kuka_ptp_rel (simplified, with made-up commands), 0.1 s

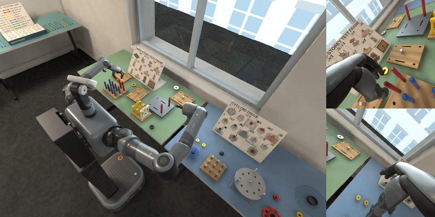R joints 69 108 -66 105 -83 54 -162, 539 -360 305, 0 0 -100, 100 0 0, 96, tips 17 -13 122, 29 106 123, 6 107 125, -18 107 121. L joints 3 62 12 101 79 -74 -24, 532 469 158, -1 0 -100, -87 49 1, 33, tips 16 -22 124, 26 -71 124, 6 -72 125, -13 -40 66. Torso joints 591. Base. Camera -97 -644 1207, 48 41 -78, 68 -73 3

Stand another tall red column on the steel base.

L: PTP_REL {A1 -0.20, A2 -0.45, A3 -0.45, A4 -0.16, A5 -0.45, A6 0.57, A7 -0.30}
L: GRIP(32.2)
L: SET_thumb({thumb_x 0.0, thumb_y -2.0, thumb_z 0.0})
L: SET_index({index_x 0.1, index_y 1.8, index_z 0.0})
L: SET_middle({middle_x 0.0, middle_y 1.8, middle_z 0.0})
